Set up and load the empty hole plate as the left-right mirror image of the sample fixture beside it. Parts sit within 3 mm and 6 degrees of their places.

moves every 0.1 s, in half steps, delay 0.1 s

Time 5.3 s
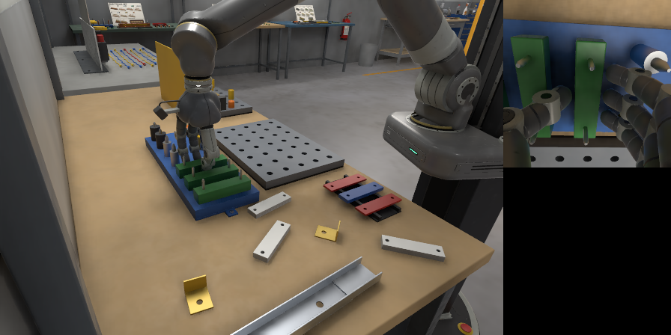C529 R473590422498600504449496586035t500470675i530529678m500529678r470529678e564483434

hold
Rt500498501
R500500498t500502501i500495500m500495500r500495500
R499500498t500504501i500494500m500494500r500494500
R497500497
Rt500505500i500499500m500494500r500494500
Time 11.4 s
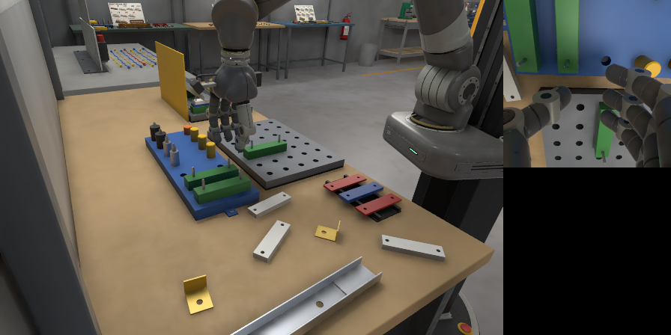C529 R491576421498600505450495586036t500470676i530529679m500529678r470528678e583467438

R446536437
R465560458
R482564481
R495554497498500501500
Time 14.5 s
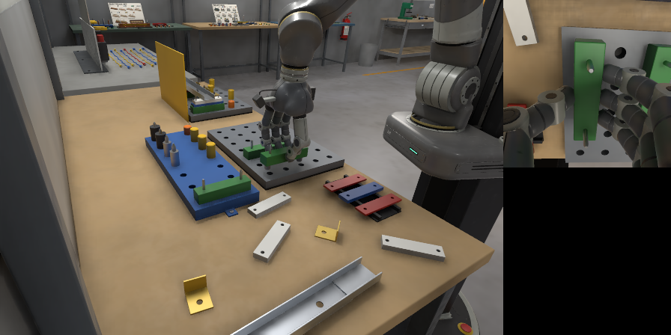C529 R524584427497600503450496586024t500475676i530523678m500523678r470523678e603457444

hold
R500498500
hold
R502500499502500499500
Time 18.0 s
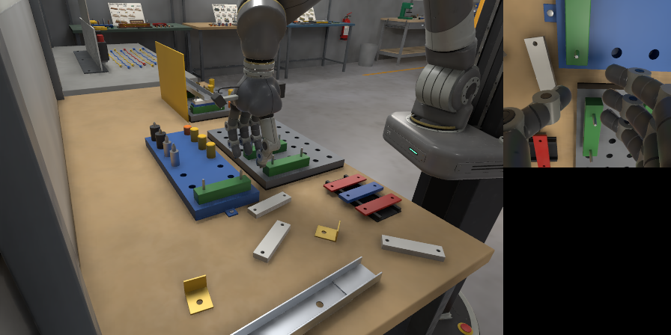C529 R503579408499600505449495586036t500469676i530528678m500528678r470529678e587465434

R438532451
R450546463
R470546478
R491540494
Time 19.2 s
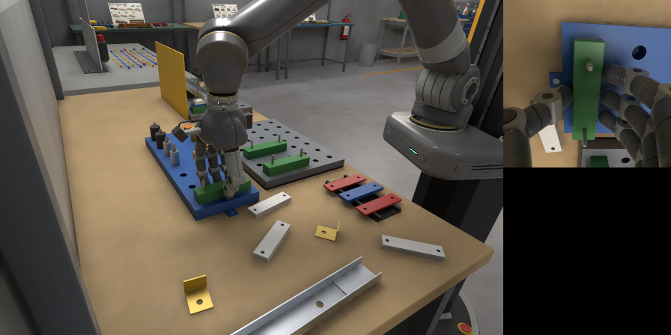C529 R488591396498600504449496586030t500472676i530525678m500525678r470525678e572478425

Rt500506498i500497499m500497499r500497499
Rt500515494i500493497m500493497r500494497
Rt500524491i500490496m500490496r500490496
R500494500t500523491i500489496
R500466502t500523491m500489496r500489496
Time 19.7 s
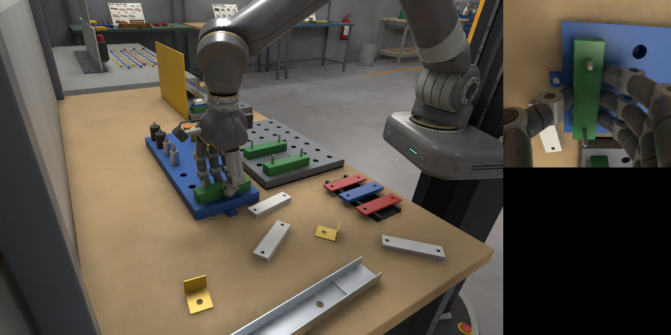C529 R488591396498600504449496586025t500474675i530522678m500522678r470522677e572478425

R500436506i500488496
R501424529
R499430553
R499450578
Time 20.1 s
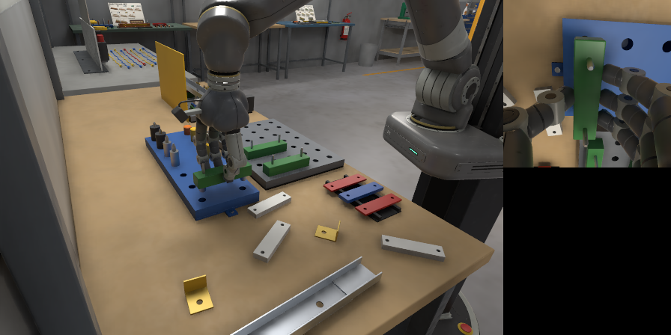C529 R488580399498600504449495586024t500475675i530522678m500522678r470522677e576474427

R502470591
R501484595
R499490597
R498496598
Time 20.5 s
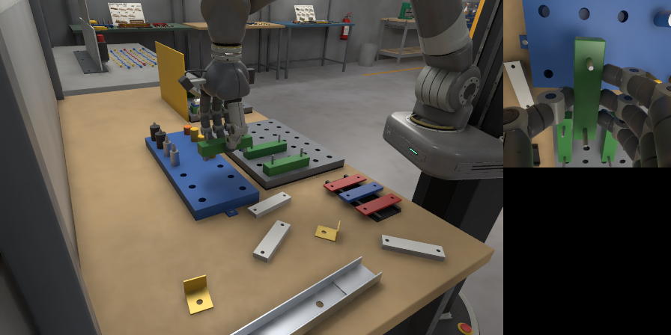C529 R488572418498600504449496586024t500475675i530522678m500522678r470522677e580469436

R500500601
R499500601
R500500599
R500504599
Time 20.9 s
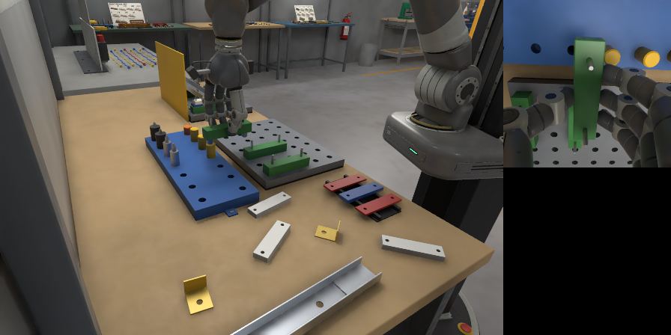C529 R488572440498600504449496586024t500475675i530522678m500522678r470522677e581467444

R502504599
R500502599
R499502597
R500506597
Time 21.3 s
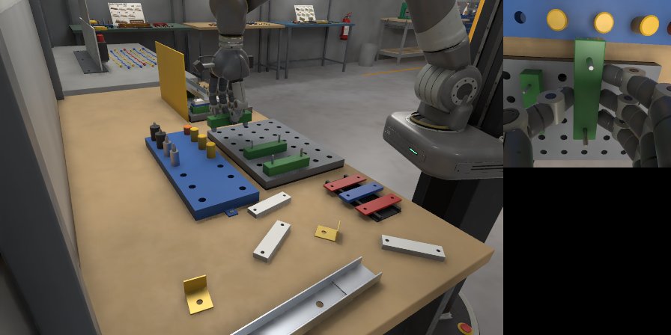C529 R488573463498600504449496586024t500475675i530522678m500522678r470522677e580466451

R500510599
R499522595
R500536582
R502548550
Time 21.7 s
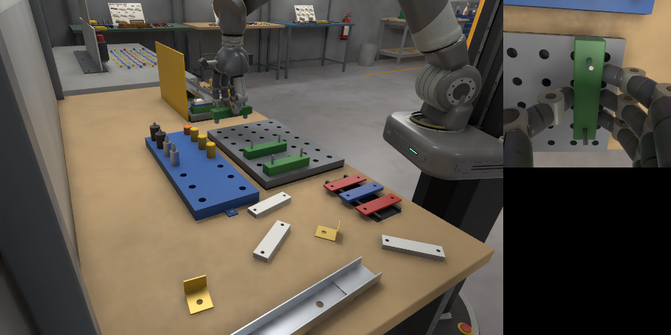C529 R488576482498600504449496586024t500475675i530522678m500522678r470522677e577469458

R503548521
R503530505
hold
hold
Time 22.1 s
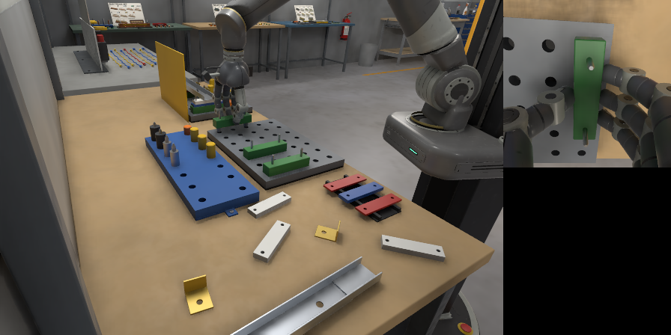C529 R488587492498600504449496586024t500475675i530522678m500522678r470522677e572472461

hold
hold
R502498500
R504498501
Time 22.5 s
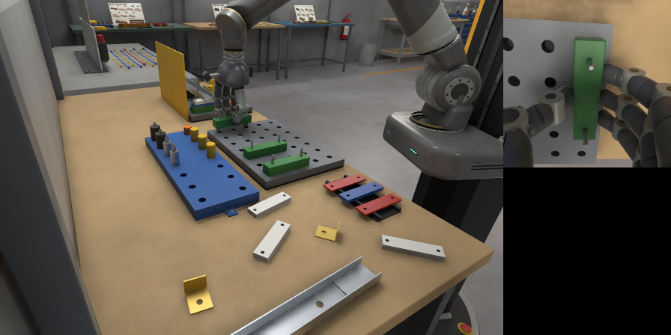C529 R488586492498600504449496586024t500475675i530522678m500522678r470522677e572472461

R503504503
R501510502
R500508500
hold
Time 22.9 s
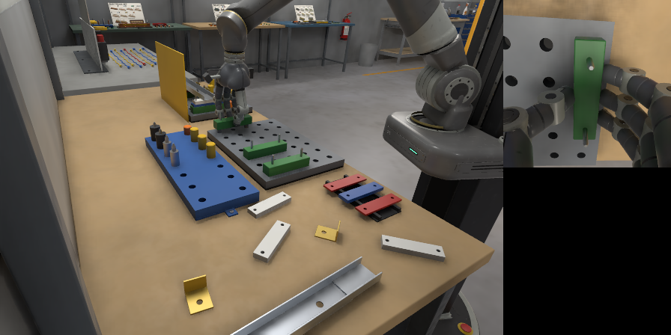C529 R489588492498600504449496586024t500475675i530522678m500522678r470522677e572472461

hold
hold
R500510500
R500520500
R502514500
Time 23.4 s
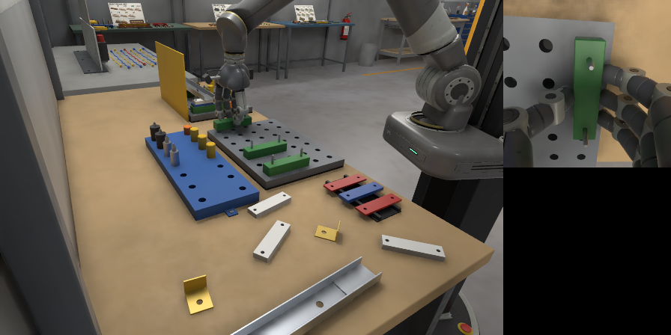C529 R489589492498600504449495586024t500475675i530522678m500522678r470522677e572472461

hold
hold
R500498500
R500500500t500517494i500491497m500491497r500492498
Rt500506498i500497499m500497499r500497499
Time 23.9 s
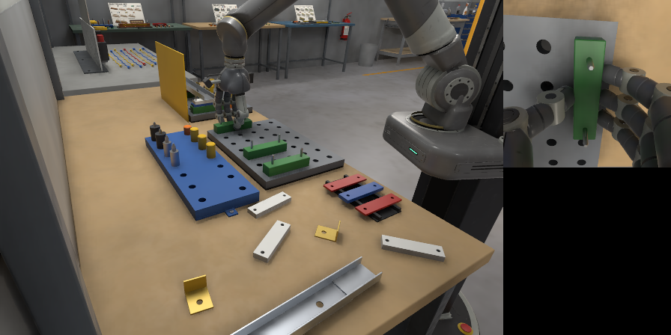C529 R489591492498600504449496586024t500475675i530522678m500522678r470522677e571473461

Rt500499500i500501500m500501500r500501500
Rt500498500i500502500m500502500r500502500
Rt500497500i500503500m500503500r500503500
Ri500503500m500503500r500503500
Rt500498500
Ri500502500m500502500r500502500
R500496500t500499500i500502500
R499472498t500499500m500501500r500501500
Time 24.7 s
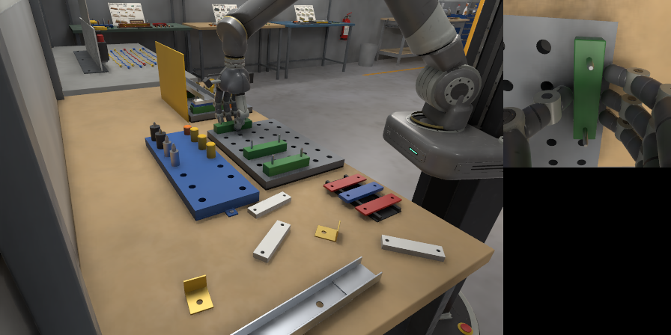C529 R489591492498600504449496586033t500471675i530527678m500527678r470527678e571473461

R501448496m500501500r500501500
R514434487t500499500
R527436474
R544458455
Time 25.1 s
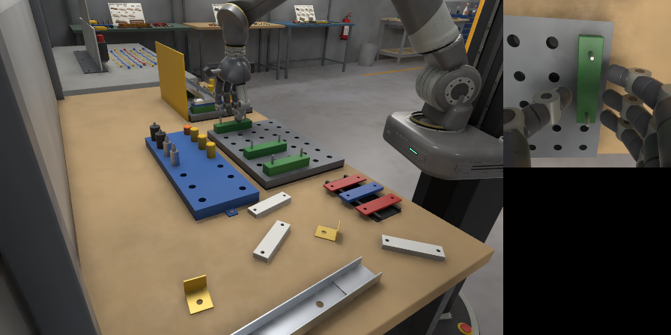C529 R490581491498600504449495586035t500470675i530528678m500528678r470528678e576469460

R553482445500500500500
R536496464
R511500488
hold
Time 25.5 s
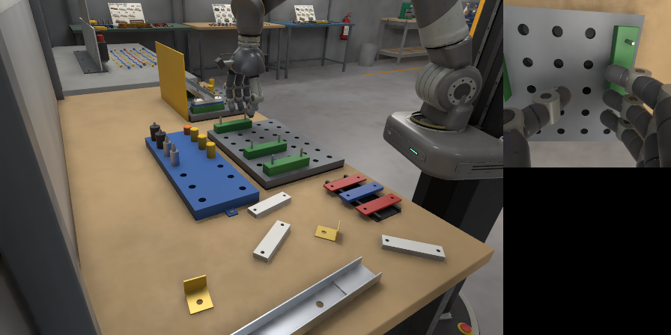C529 R499575481497600504449495586036t500469676i530529678m500528678r470528678e587463457

hold
Rt500499500i500501500m500501500r500501501
Rt500491504i500513503m500509503r500515504
Rt500471507i500545503m500529506r500544504
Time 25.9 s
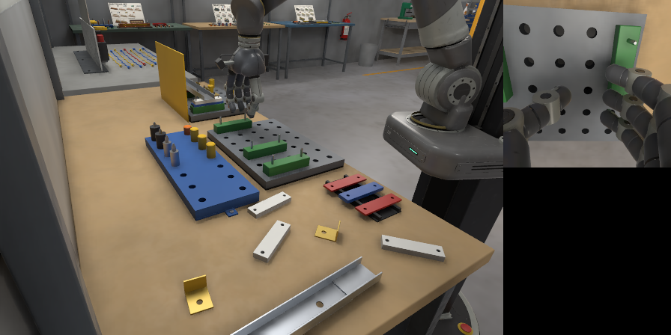C529 R499576481497600504449495586036t500469676i530529678m500529678r470529678e586463457

Rt500451503i500568495m500543503r500576490
Rt500448497i500570483m500550497r500570482
Rt500465495i500546481m500536494r500544481
Rr500518489
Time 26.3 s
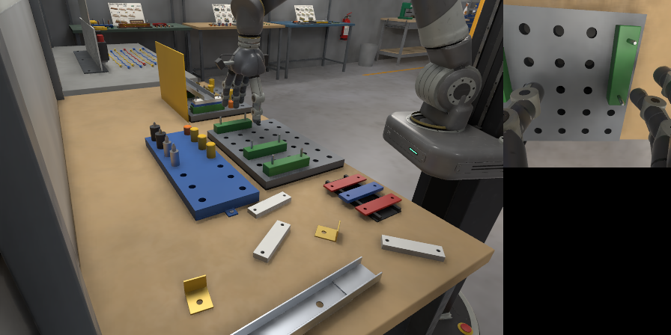C529 R499576481497600504449495586121t500427681i530594676m500571683r470599675e586463457

Rt500490496i500515489r500513490
Rr500510492
R503500497500504500500t500501498i500507494m500496500
R520502478500516500500t500511499m500488500
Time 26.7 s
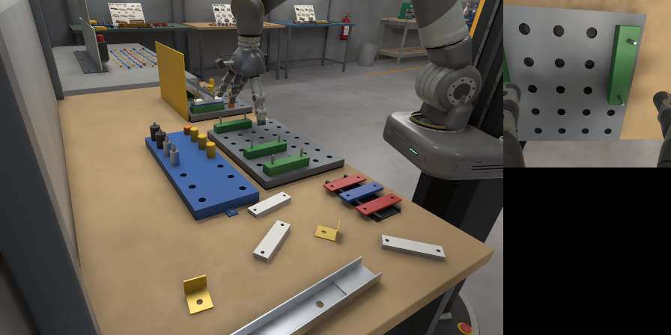C529 R499576481497600504449495586152t500409676i530622659m500590678r470622659e586463457

R539506458500528500500t500508501m500496501
R555508444500538500500t500506502i500498502m500490503r500499501
R566510434498544500500t500500499i500501500m500498500r500500499
R570512433499546498500t500501499m500498499
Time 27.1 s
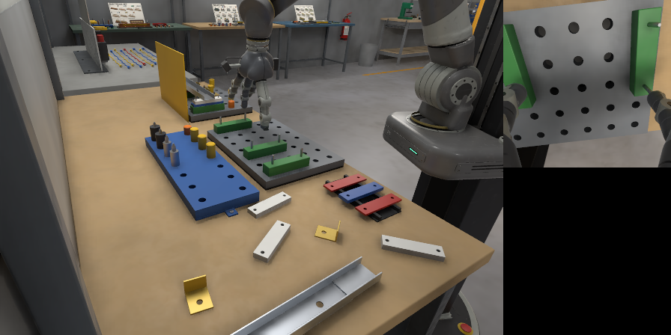C529 R507577473498600504468495595142t500417677i530624657m500582679r470624657e593460454

R570512435500548498500t500501499m500501498r500501499
R568512435500548500500t500503501i500499501m500496501
R568512433498546500500t500514503i500496504m500478503r500501499
R568512433498546500500t500503501i500499500m500496501r500503497
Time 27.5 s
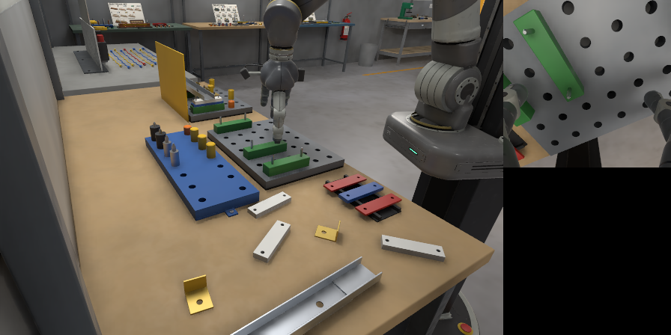C529 R522580458499600504504496600137t500418676i530625657m500579679r470621660e605456451

R568510433499548498500t500509501i500498502m500488501r500500499
R568510433499548498500t500495498i500504496m500512497r500505496
R568510435498546500500t500495498i500505496r500503497
R568510433498546500500r500503497
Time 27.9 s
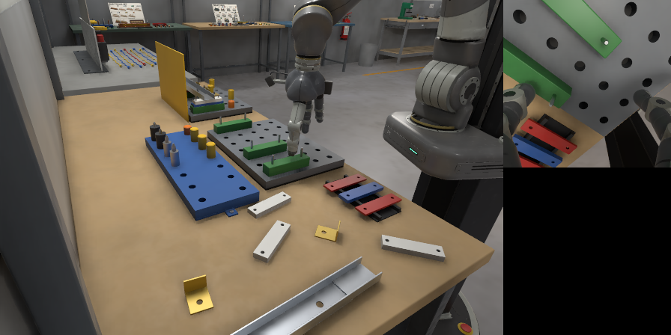C529 R538582443501600503540496591118t500426678i530621661m500567681r470619662e615453452

R569510431498548500500m500504499r500505496
R567512428498548500500r500505496
R565514432498546500500r500508493
R556524440498540500500r500504496
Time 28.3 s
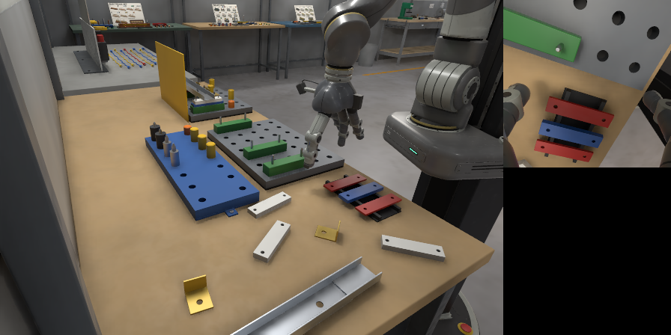C529 R553585427501600502571497570133t500421676i530625657m500578678r470621661e623452454

R545532451498532500500
R525522473499520498500
R508506492
hold
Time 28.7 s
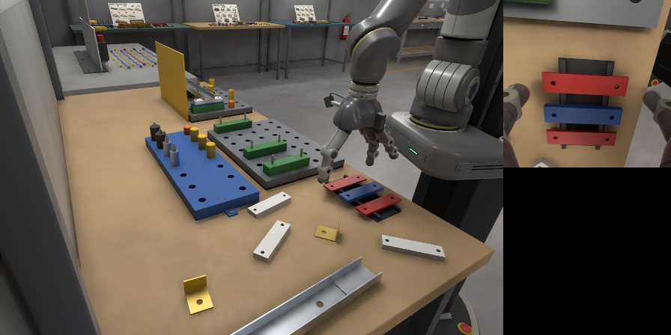C529 R563590417502600502586498551134t500420676i530625657m500578678r470624657e623452452

hold
R498520501
R496540501
R496542499
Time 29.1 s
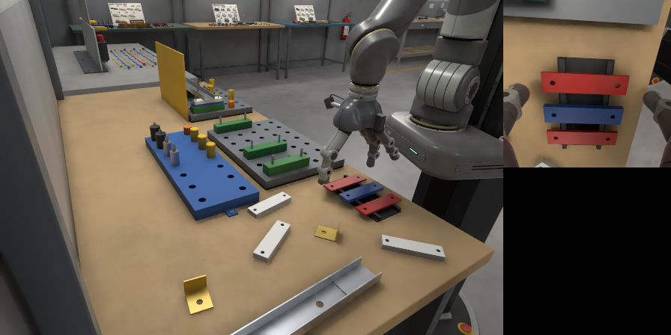C529 R563592417502600501586497551134t500420676i530625657m500578678r470625657e621453451

R498532500
R500518500
hold
R500500500500500502500
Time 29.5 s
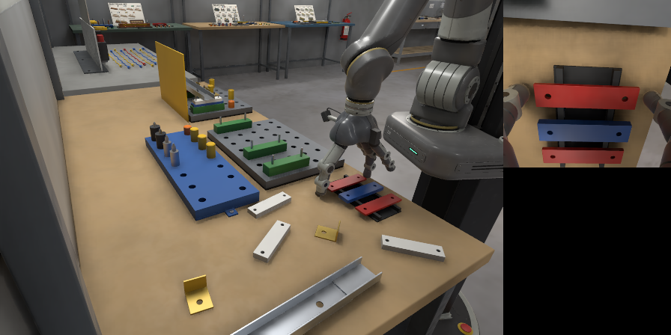C529 R562599416503600501586497551134t500420676i530625657m500578678r470625657e615454446

hold
hold
Rt500504500m500496500
Rt500512500m500489500
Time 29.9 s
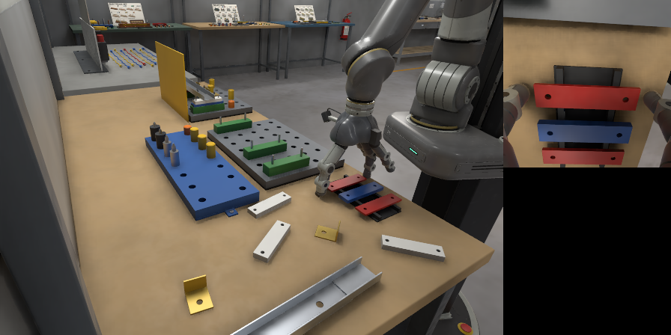C529 R562599416502600501586498551134t500420676i530625657m500578678r470625657e616454447

Rm500489500
Rt500509500m500496500
Rt500497500m500499500
Rt500499501i500497502m500488501r500497503
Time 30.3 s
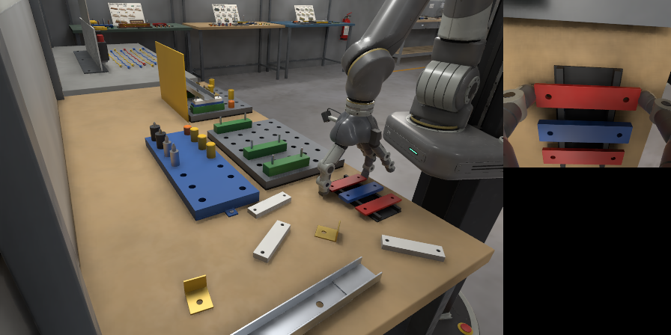C529 R562599416502600501586498551117t500430676i530625657m500570678r470625657e616454447

Rt500506502i500493506m500478501r500493506
Rt500514502i500493506m500475501r500493506
Rt500516502i500492506m500479501r500492506
Rt500521501i500492506m500475499r500492506
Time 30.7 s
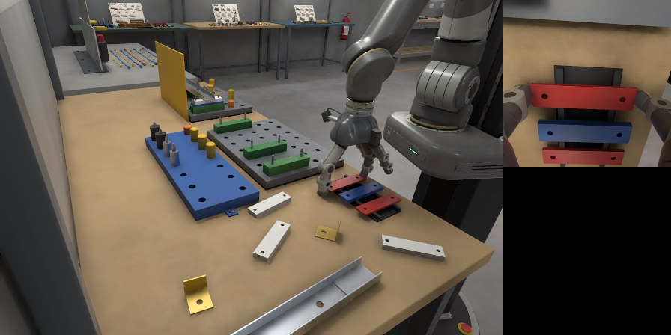C529 R562599416502600501586498551114t500426677i530618662m500564679r470619662e616454447

R496496501i500492506r500492506
R476484506i500492505r500492505
R453470513t500518501i500492505m500473499r500492505
R437456521t500517501i500492505r500492505
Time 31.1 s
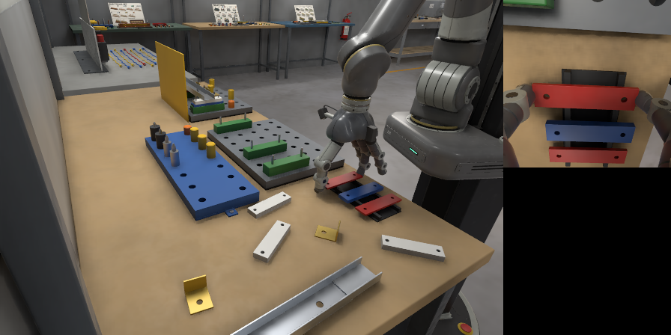C529 R559597417502600501586498551114t500429677i530608670m500566678r470608669e616454447

R426448525i500492505r500492505
R422446524r500492504
R420448521
R420452521
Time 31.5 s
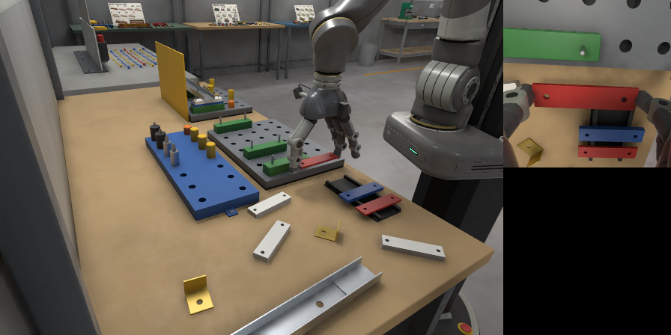C529 R542585422502600501586498551114t500429677i530600675m500566678r470599675e614454448

R424462522r500497501
R444492517
R466522512
R486522505
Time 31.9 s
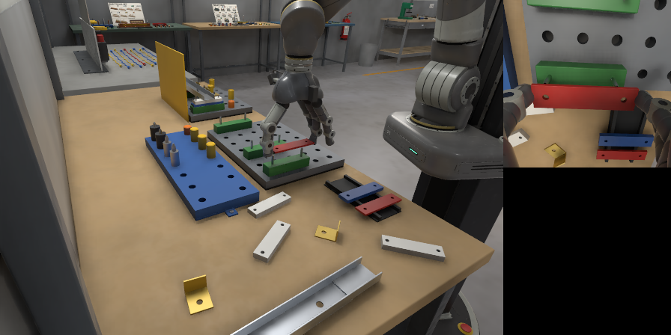C529 R528580427502600501586497551114t500428676i530599675m500565678r470595676e607456446

hold
hold
hold
R500500502498500500500
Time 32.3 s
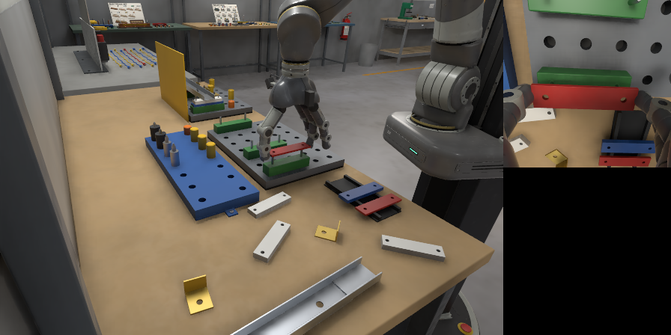C529 R527582427502600501586498551114t500428676i530599675m500565678r470595676e604456445

R499502504
R500508502
R500514500
R500510500
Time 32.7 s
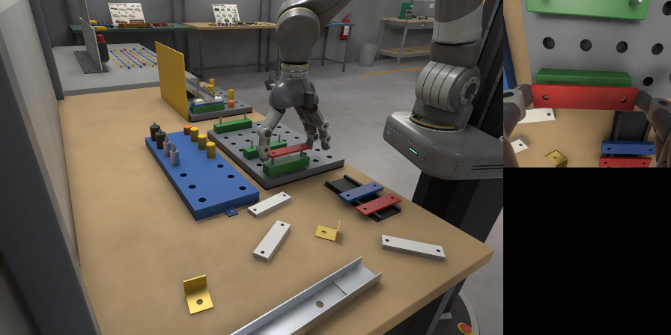C529 R527583427502600500586498551114t500428676i530599675m500565678r470595676e604456445

hold
hold
R500506500
R500512500
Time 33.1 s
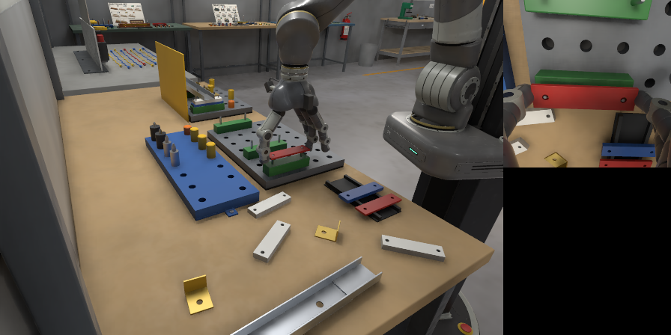C529 R527585427502600500586498551114t500428676i530599675m500565678r470595676e603457445

R500514500
R500514498
R500510498
hold
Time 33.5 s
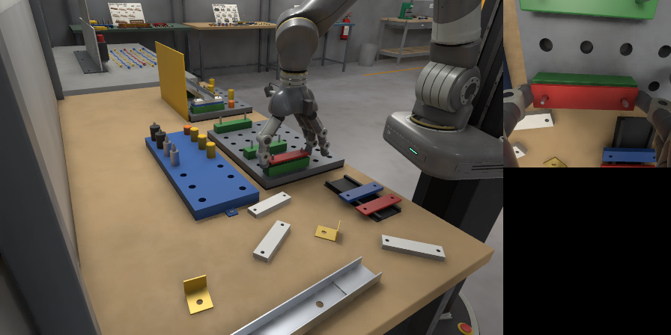C529 R527587427502600500586498551114t500428676i530599675m500565678r470595676e601457444

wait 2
Rt500513501m500480500
Rt500504501m500493501
Rt500499500m500501500
Rt500498500m500502500
Rt500497500m500503500
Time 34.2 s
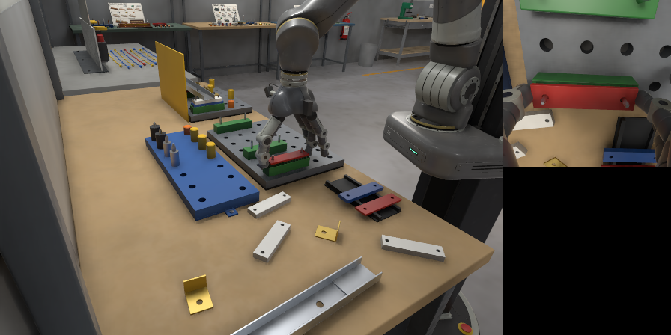C529 R527588427502600500586498551116t500426676i530599675m500566678r470595676e601457444

Rt500496501m500504500
Rt500492501i500512492m500512500r500514493
Rt500492500i500519488m500510500r500520489
Rt500496500i500519487m500506500r500522486
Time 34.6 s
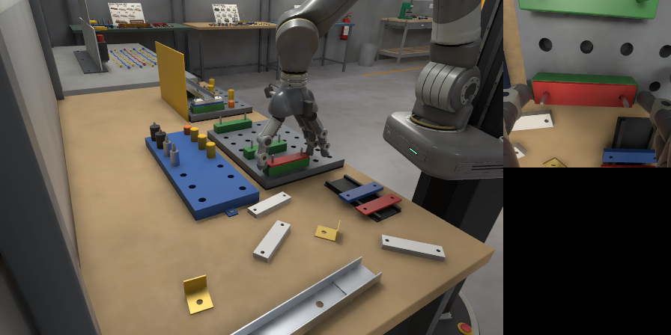C529 R527588427502600500586498551128t500421677i530601674m500572678r470598675e601457444

Rt500501500i500513490r500515489
Rt500503500r500510492
Ri500505496r500506495
Ri500508493r500504497
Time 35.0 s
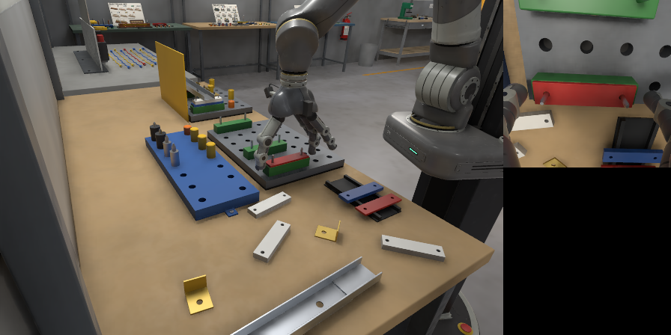C529 R527588427502600500586498551137t500418677i530618663m500578678r470619661e601457444

Ri500505496
R502496500i500504497r500501499
R509474496
R522456487
